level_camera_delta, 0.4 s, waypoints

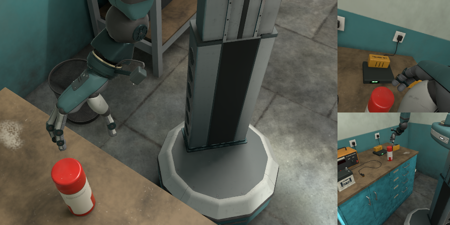R -161 611 393, 7 94 -34, -95 -4 -31, 83, tips 15 -2 125, 21 96 125, 4 96 125. Camera 861, 0 80 59, 100 0 0

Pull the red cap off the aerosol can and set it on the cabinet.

R442529509498514496501t500499500m500500500
